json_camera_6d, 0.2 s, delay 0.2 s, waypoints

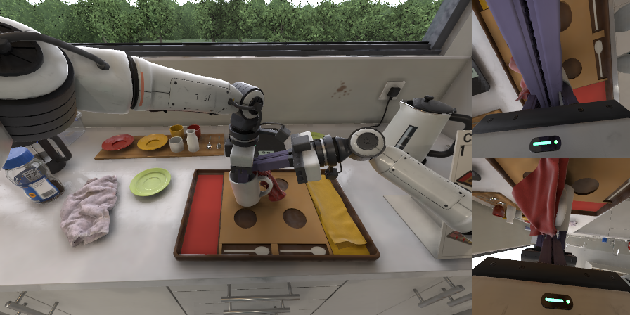R 27 21 476, -92 19 35, -17 62 -77, 2. L 23 88 530, 2 78 63, -15 62 -77, 36. Base. Head -3 39. Camera 466, 0 -78 -63
{"right": {"position": [0.027, 0.021, 0.476], "rotation": [0.360, 0.762, 0.537, -0.169, 0.620, -0.766], "gripper": 0.002}, "left": {"position": [0.023, 0.088, 0.530], "rotation": [0.988, 0.078, -0.134, -0.154, 0.624, -0.766], "gripper": 0.036}, "base": [0.000, 0.000, 0.000], "head": [-0.053, 0.680]}

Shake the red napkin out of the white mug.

{"right": {"position": [0.019, 0.015, 0.472], "rotation": [0.343, 0.764, 0.547, -0.163, 0.621, -0.766], "gripper": 0.000}, "left": {"position": [0.030, 0.093, 0.529], "rotation": [0.987, 0.098, -0.124, -0.158, 0.617, -0.771], "gripper": 0.070}, "base": [0.000, 0.000, 0.001], "head": [-0.064, 0.684]}
